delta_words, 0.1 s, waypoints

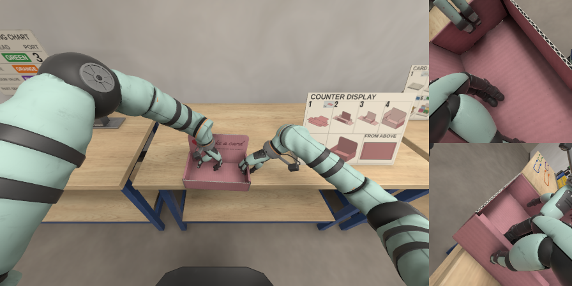R 139 469 317, 0 100 0, -100 0 5, 3, tips 13 44 103, 17 60 105, 4 61 104. L -30 485 353, -41 91 -7, -89 -42 -16, 59, tips 12 -3 104, 18 -75 105, 3 -76 105. Base. Head 0 37. Camera 1374, 0 70 72, 100 0 0

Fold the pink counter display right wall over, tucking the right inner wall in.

R left 2 up 1 away 49 tipaway 0 close 2t505530479i500481494m500494498 L left 4 down 4 away 39 tipnear 1 tipleft 2 open 7t500500500i501489498m500500500 B500500500 E502500
